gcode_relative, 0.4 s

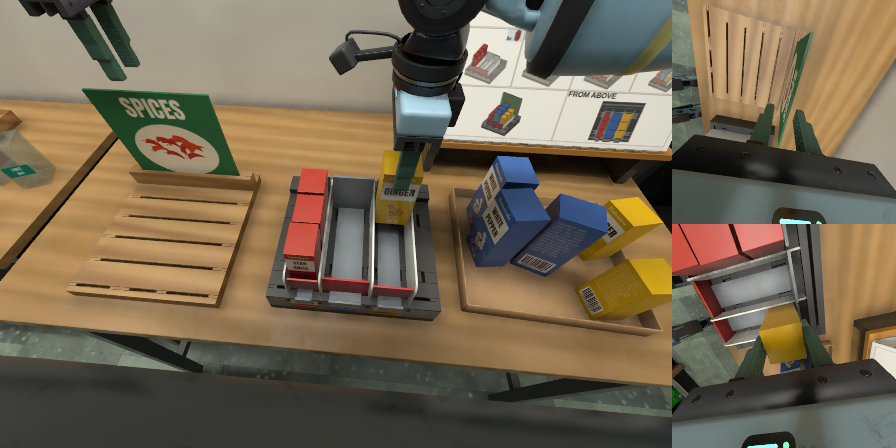R 493 -59 1007, 1 0 -100, 100 -1 1, 49. L 574 333 1090, 0 0 -100, 100 0 0, 28. Base. Camera 193 6 1281, 58 5 -81, 8 -100 0

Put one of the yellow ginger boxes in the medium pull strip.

T1 G91 G1 X-0.2 Y0.2 Z-10.0 A0.0 B0.0 C0.0 S43.0
